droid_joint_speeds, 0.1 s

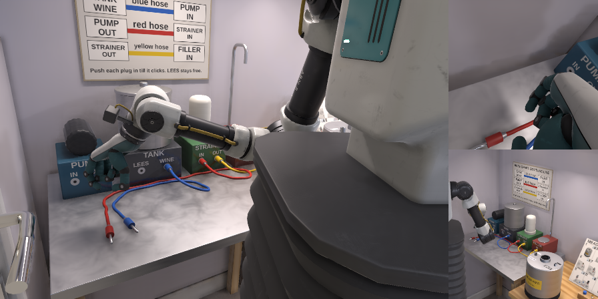R joints -4 23 114 18 -77 41, 423 -309 98, 0 30 -95, 90 -42 -13, 20, tips 16 23 106, 17 72 108, 6 43 74, -10 41 66, -21 39 60. Torso joints 430. Base. Camera 234 284 433, -11 -93 -35, -99 9 6

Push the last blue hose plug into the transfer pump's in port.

[-0.05, 0.57, -0.28, 1.27, 0.50, -1.35, 0.79, 0.000, 0.000, 0.000, 0.000, 0.000, 0.000, 0.000, 0.000, 0.000, 0.000, 0.000, 0.000, 0.000, 0.000, 0.000, 0.000, 0.000, 0.000, 0.00]
